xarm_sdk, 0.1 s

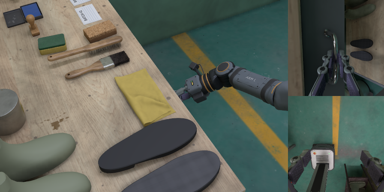R 641 -213 1015, 0 0 -100, 0 -100 0, 106. L 526 500 799, 34 79 -51, 1 -54 -84, 11. Camera -184 853 1694, 63 -24 -74, -42 -91 -6
right.set_servo_cartesian([641.3, -213.5, 1015.2, 179.8, 0.2, 0.0])
right.set_gripper_position(850)
left.set_servo_cartesian([526.5, 499.7, 798.7, -121.2, -11.0, -16.8])
left.set_gripper_position(87)

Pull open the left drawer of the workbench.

right.set_servo_cartesian([640.4, -217.0, 1015.0, 179.9, 0.1, 0.0])
left.set_servo_cartesian([526.2, 465.1, 798.2, -128.4, -12.4, -15.3])
left.set_gripper_position(54)
